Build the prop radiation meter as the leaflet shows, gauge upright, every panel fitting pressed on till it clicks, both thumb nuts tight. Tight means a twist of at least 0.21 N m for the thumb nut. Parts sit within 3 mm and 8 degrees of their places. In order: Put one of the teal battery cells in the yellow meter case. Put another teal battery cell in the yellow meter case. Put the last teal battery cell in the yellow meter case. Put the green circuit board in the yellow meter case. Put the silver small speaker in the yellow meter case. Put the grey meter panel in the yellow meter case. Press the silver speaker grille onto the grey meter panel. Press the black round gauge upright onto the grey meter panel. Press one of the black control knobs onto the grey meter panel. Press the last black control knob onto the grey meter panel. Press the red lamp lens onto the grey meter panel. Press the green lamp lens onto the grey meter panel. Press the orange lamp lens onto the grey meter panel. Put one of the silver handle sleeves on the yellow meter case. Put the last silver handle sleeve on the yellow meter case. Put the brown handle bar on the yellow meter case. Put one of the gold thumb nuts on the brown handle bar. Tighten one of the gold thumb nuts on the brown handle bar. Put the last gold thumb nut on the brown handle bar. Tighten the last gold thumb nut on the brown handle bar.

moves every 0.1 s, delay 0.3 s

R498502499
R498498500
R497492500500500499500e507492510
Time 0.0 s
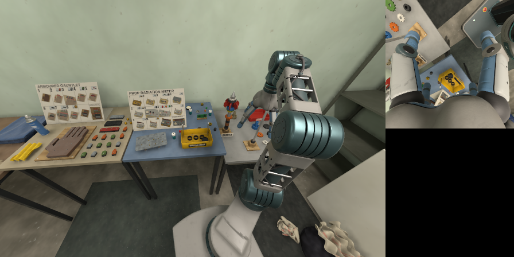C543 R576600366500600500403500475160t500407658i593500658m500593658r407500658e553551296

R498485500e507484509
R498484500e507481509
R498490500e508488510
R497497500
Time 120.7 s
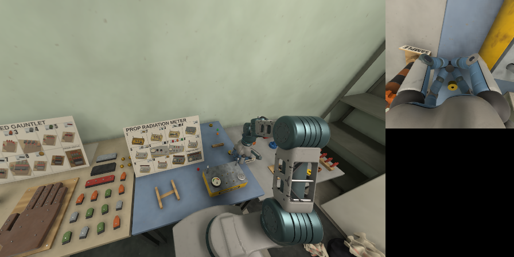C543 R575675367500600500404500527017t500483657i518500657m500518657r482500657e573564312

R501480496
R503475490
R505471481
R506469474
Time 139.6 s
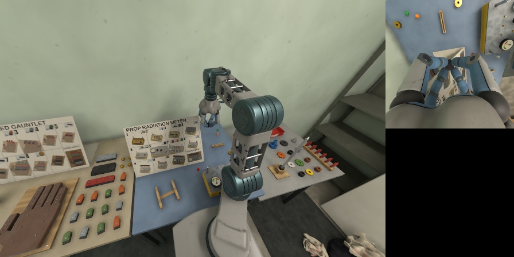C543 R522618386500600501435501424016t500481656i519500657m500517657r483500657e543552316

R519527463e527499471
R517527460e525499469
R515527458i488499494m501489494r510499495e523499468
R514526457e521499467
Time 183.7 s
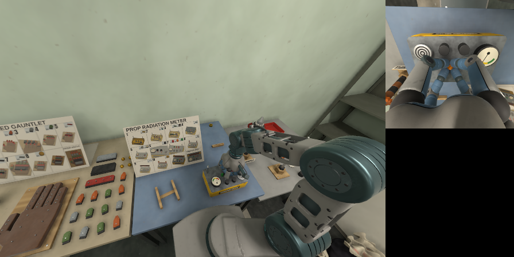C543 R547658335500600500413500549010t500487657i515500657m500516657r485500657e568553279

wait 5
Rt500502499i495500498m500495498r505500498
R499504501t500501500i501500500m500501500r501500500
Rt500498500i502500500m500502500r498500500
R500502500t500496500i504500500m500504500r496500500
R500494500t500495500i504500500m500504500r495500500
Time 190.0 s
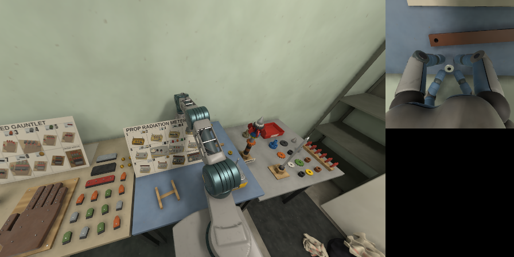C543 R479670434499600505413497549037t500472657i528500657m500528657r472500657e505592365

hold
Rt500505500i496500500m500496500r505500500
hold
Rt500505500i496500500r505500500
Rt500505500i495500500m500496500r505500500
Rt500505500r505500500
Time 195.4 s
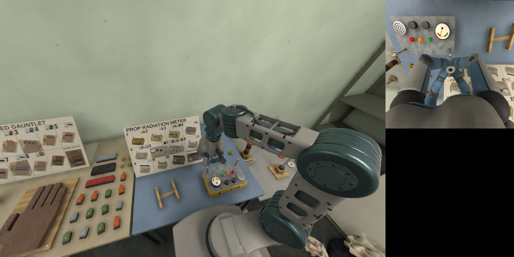C543 R519632337499600502413498549015t500485656i517500657m500519656r484500657e566552282

hold
R500509499
R500512498
R501514498
R501513499e502499503
R500512500
R500512500
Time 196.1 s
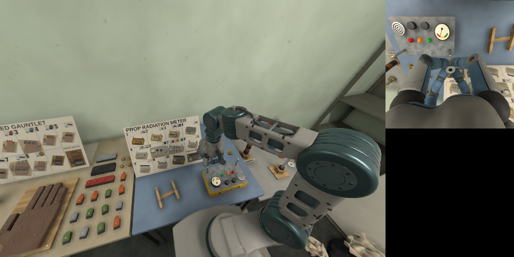C543 R519634337499600502413498549015t500485656i517500657m500519656r484500657e565552282

Rt500511495
hold
hold
R500510500
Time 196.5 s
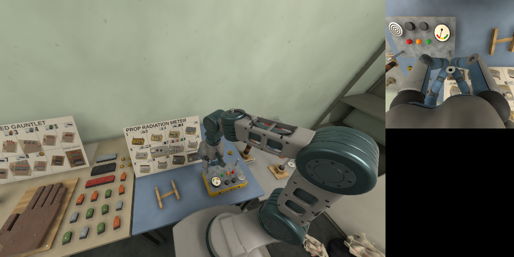C543 R520637336499600502413498549015t500485656i517500657m500519656r484500657e566552283

R500515500
R500521500
R499524500
R499526499
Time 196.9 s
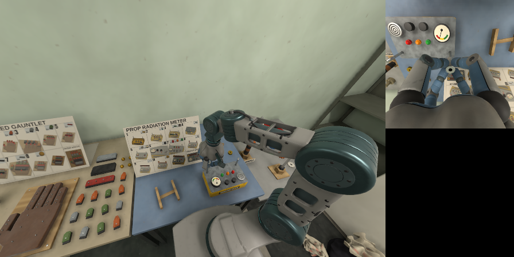C543 R520638336499600502413498549015t500485657i517500657m500518656r484500657e565552283

R500526499
R501524499
R501521499
R500517499
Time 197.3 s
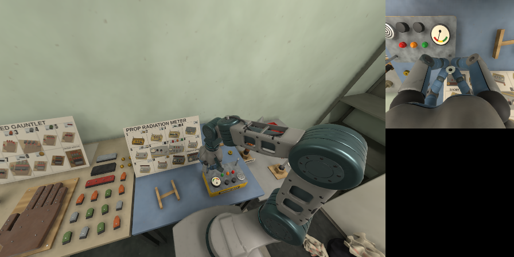C543 R519647336499600502413498549015t500485657i517500657m500518656r484500657e564553285

R500513499
R500509499
hold
hold
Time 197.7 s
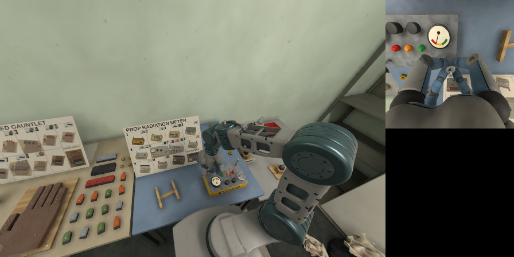C543 R520653336499600502413498549015t500485657i517500657m500518656r484500657e562553287

Rt500508496i484500491m500484492r517500491
R501504500t500503498i494500497m500495497r506500497
Rt500499500i501500500m500501500r499500500
R500502500t500497500i503500500m500503500r497500500
R500495500t500495500i505500500m500504500r495500500
R499487501t500490500i508500500m500508500r491500500
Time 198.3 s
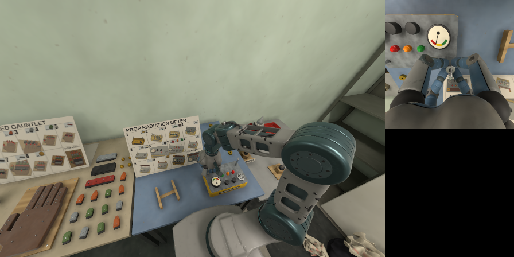C543 R520653336499600502413498549016t500484657i518500657m500519656r483500657e561553288

R499481501t500492501i506500501r493500500
R499479500i503500500m500502501r496500500
R500482500i501500500
R500488500
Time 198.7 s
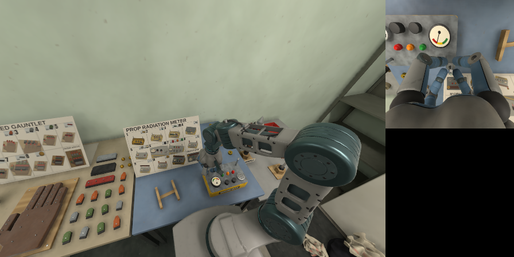C543 R520651336499600502413498549023t500480657i521500657m500523657r479500657e563553287

R500496500
R500502500
hold
R500505500
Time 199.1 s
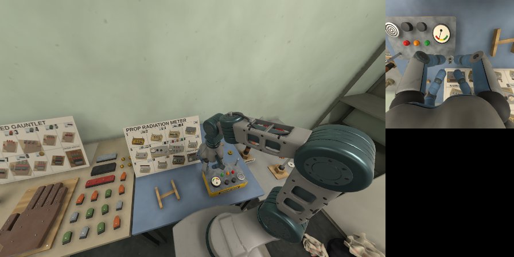C543 R520640336499600502413498549034t500474658i526500657m500526657r474500657e566552284

hold
R500504502
R500501509501500499500
R500496523502499498500
R499489538504499497500
R498483549504500496500
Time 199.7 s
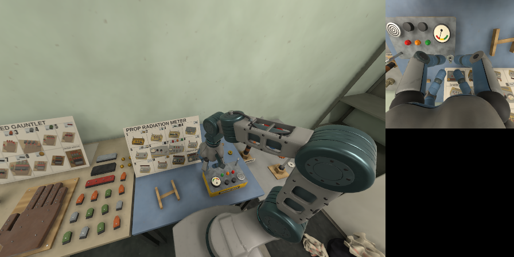C543 R520639337499600502413498549033t500474658i526500657m500526657r474500657e566552284

R496478555504500495500
R492474556503500496500
R487472553
R481473546
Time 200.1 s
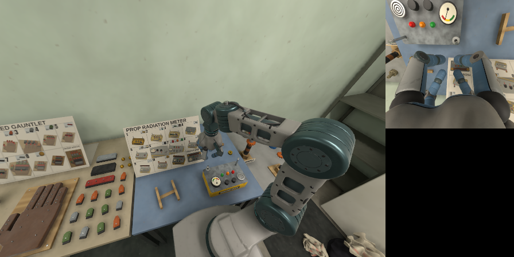C543 R520633351503600506412500548033t500474658i526500657m500526657r474500657e561553292

R476476537501501501500
R473480528500501503500
R473484521500501505500e469503526
R476489514499500505500e474504520
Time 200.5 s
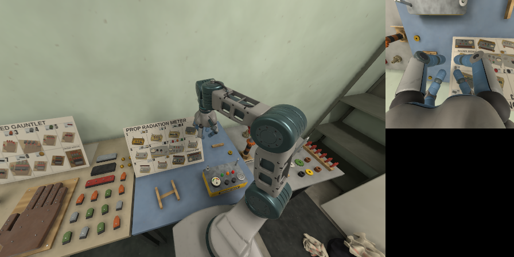C543 R515619373506600508412501548033t500474658i526500657m500526658r474500657e549555309

R481495508500500504500e481502513
R489500504
R496503501
R500504500500500500500
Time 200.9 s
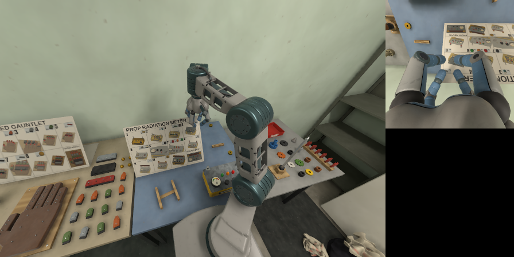C543 R504609382499600507413496549033t500474658i526500657m500526658r474500657e537556320

hold
R500505500
hold
R496503504
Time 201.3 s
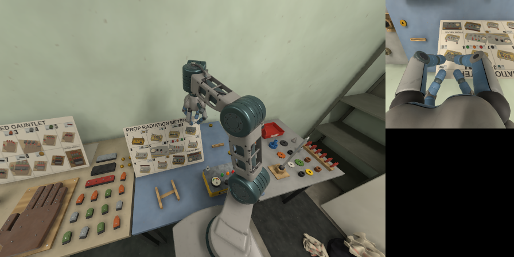C543 R501608383497600507413494549033t500474658i526500657m500526658r474500657e535556321

R490500510
R483498516501500500500
R479497519
R478497520502500501500
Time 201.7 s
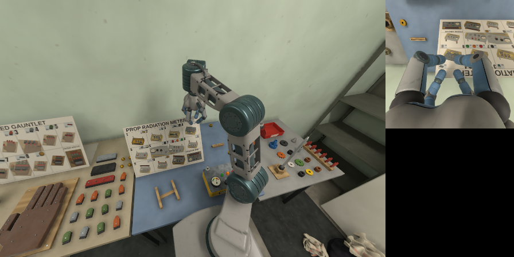C543 R500607385497600507413494549033t500474658i526500657m500526658r474500657e534556322

R476498521
R478498522502500500500e462500503
R475497523503500500500e462503505
R469499528504500501500e467510517
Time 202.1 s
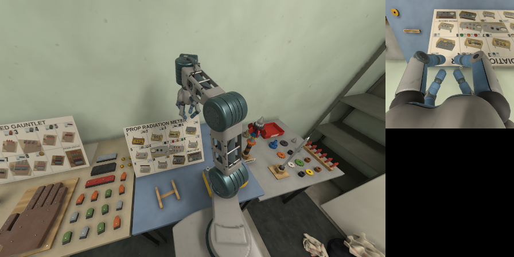C543 R492604393496600508413492549033t500474658i526500657m500526658r474500657e523554325

R467503536
R466509541503501501500
R466516541504501502500
R469526538504500502500
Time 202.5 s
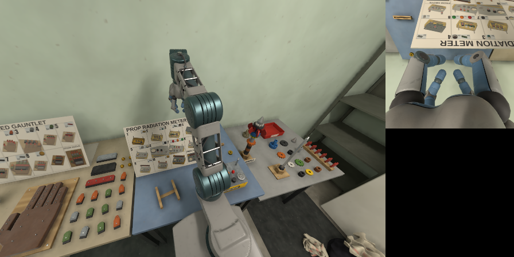C543 R480601404495599511413490548033t500474658i526500657m500526658r474500657e507557329

R473535535504500502500
R477544531504500502500
R482550525
R489554520503500501500e509508509
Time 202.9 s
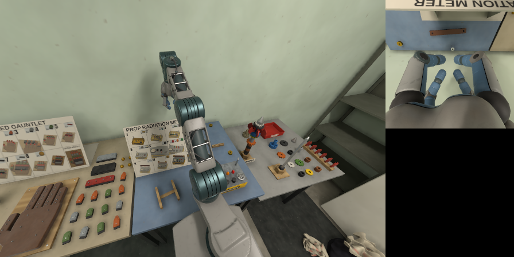C543 R466607420494599515413487548033t500474658i526500657m500526658r474500657e496569346

R493558516503500501500e514502506
R497557511e512501502
R496555506502500502500e506501502
R497551503e504502502
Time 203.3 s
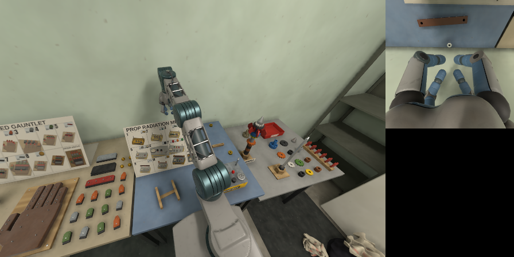C543 R460627429493598518413485547033t500474658i526500657m500526658r474500657e494578353

R501544502e503503503
R503533502e503503503
R501524501
R500515500
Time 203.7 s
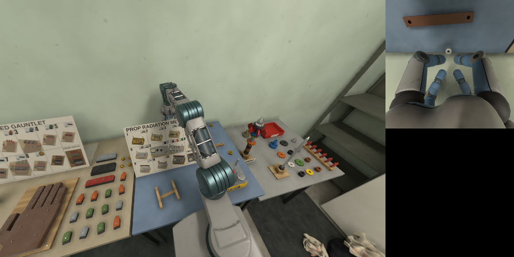C543 R458647432491598520413483547033t500474658i526500657m500526658r474500657e496579354

R501509500
hold
hold
hold
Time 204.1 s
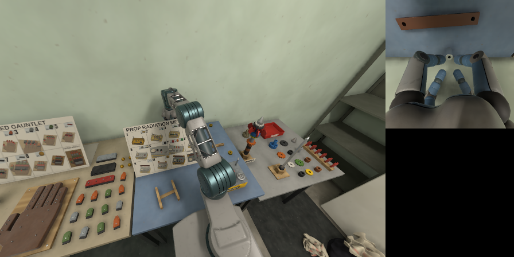C543 R458654432491598520413482547033t500474658i526500657m500526658r474500657e496580355

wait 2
R500512502
R499519505
R498526508
R497529508
R497529505
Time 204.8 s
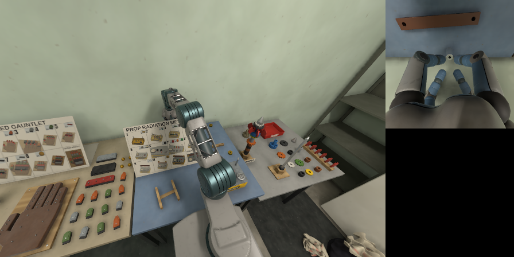C543 R458655432491597520414482547033t500474658i526500657m500526658r474500657e496581356

R498525502
R500520501
R500517500
hold
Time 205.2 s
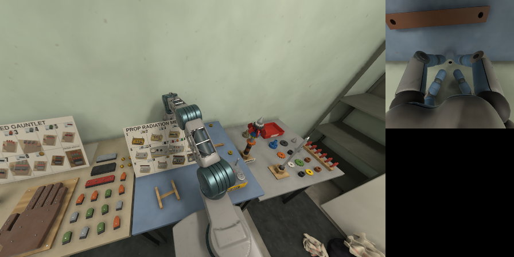C543 R458665435491598520414482547033t500474658i526500657m500526658r474500657e495587359

R500507500
hold
hold
hold
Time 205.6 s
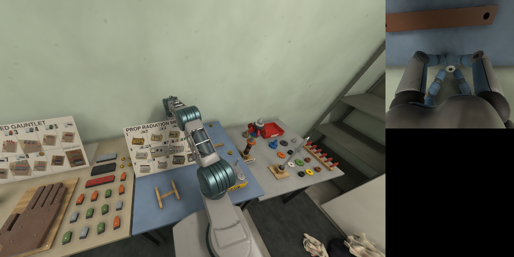C543 R457670435491598520414482547033t500474658i526500657m500526658r474500657e494588360

Rt500505500i496500500m500495500r505500500
hold
Rt500505500i496500500m500495500r505500500
Rt500505500i495500500m500495500r505500500
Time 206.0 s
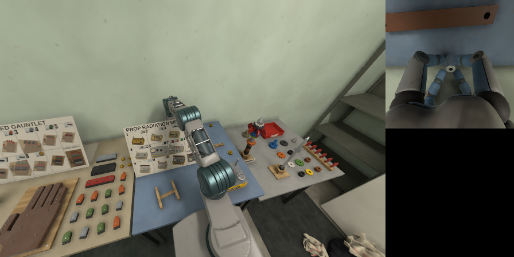C543 R457670436491597520414482547033t500474658i526500657m500526658r474500657e494588360

Rt500505500m500495500r505500500
Rt500505500i495500500m500495500r505500500
Rt500500499i500500499m500500499r505500500
Rt500504497i494500497m500493496r505500497
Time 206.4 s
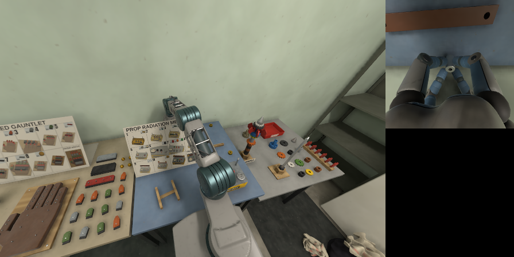C543 R457670436491597520414482547020t500480658i521500657m500520658r480500657e494588360

Rt500510495i486500493m500484492r513500493
Rt500515493i478500489m500477488r520500488
Rt500515493i477500488m500477488r520500488
Ri478500488m500478488
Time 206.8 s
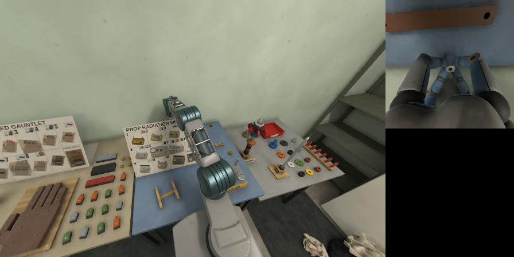C543 R457670436491597520414482547018t500482657i520500657m500519657r483500657e494588360

hold
hold
R500495499
R500484499
R500473499
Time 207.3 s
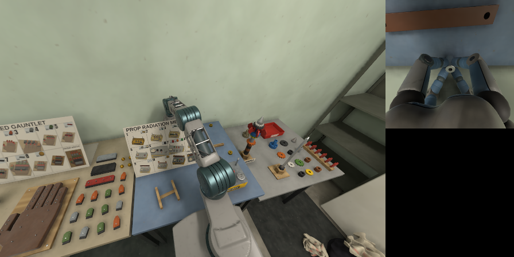C543 R457670436491597520414482547015t500483657i518500657m500517657r484500657e494588360

R501467499
R504460497
R507456494
R512453491
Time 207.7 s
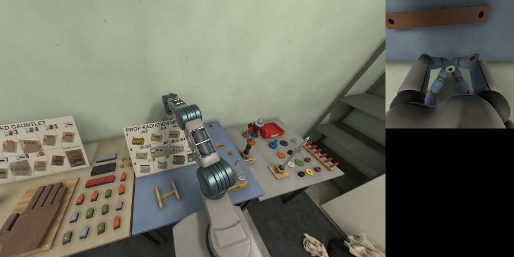C543 R457662435491597520414482547015t500483657i518500657m500517657r484500657e495586359

R516453489
R520453486
R521455483
R524458479499500499500
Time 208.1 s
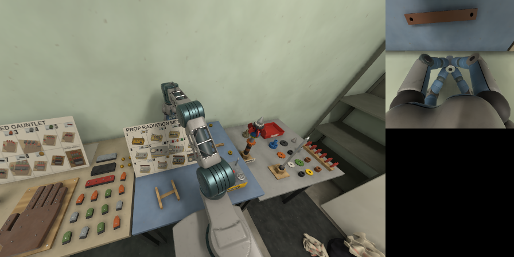C543 R460642433491597521414482547015t500483657i518500657m500517657r484500656e498578354

R528461475498500499500
R532465473
R534468472498501499500
R537473471498501499500
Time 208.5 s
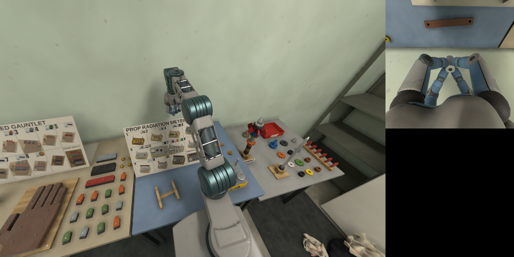C543 R469621426491597521413482547015t500483657i518500657m500517657r484500656e504568347

R539479470498500499500e539486480
R542484468497500499500e548490482
R544489467e551493480
R543496465498500499500e549493474
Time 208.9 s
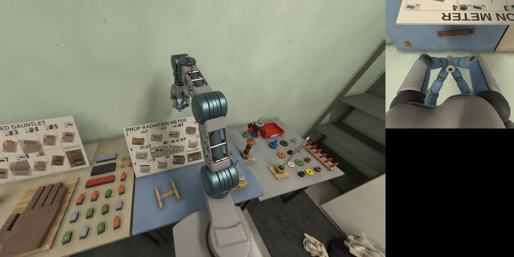C543 R483605414492598519414483548015t500483657i518500657m500517657r484500656e515559337

R544501464498500499500e546494469
R544506465497500499500m501478488e544494467
R544510465m501478488e543496467
R544512465m501478488e543498467
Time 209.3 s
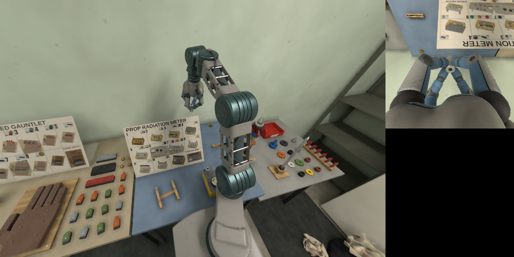C543 R501597401493598517413485548015t500483657i518500657m500517657r484500657e533555327

R543515465498500499500m501478488e541501466
R541521465497500499500m501478488e535499464
R539525464m502478488
R538526467498499499500m502478488
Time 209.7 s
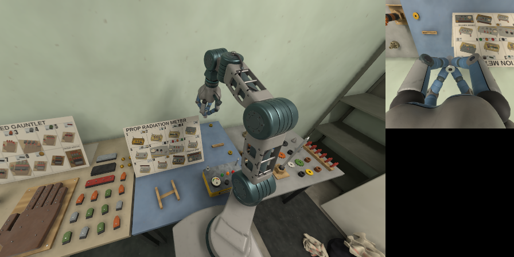C543 R520598387494599515413487548015t500483657i518500657m500517657r484500657e551553313

R538528468m502478488
R537532470498500500500m502478488
R534536470m502479488
R531539471498500499500m502479488
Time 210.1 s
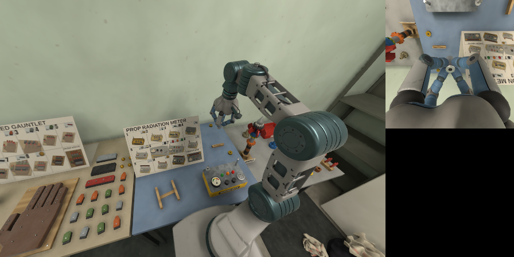C543 R537605372495599513413489548015t500483657i518500657m500517657r484500657e564552297

R529539472m502478488
R525536475m502478488
R520532478m502479488
R514526483499500500500m502479488
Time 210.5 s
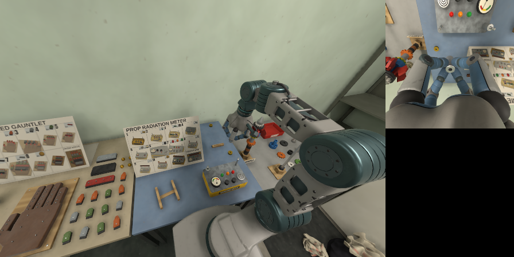C543 R552618359495599511413491548015t500483657i518500657m500517657r484500657e570551282

R509520488m502479488
R505513494m502479488
Rm502479488
R500505500m502479488
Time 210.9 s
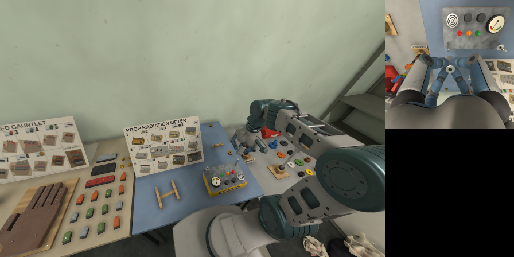C543 R560630350495599510413491548015t500483657i518500657m500517657r484500657e572552274

Rm502479488
Rm502479488
Rm502479488
Rm502479488
Rm502479488
Rm502479488
Ri478500487m502479488
Rm502479488
R500507500m502479488
R499512500m502479488
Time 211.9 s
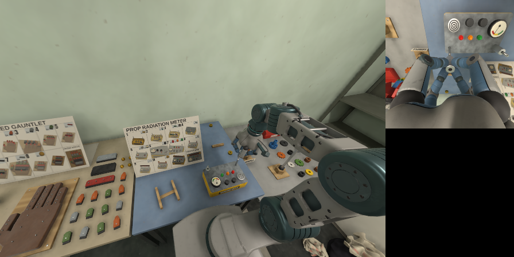C543 R562632348496599510413491548015t500483657i518500657m500517657r484500657e572551273

R499515500m502479488
R500515500m502479488
R500512499m502479488
Rm502479488
R500505500m502479488
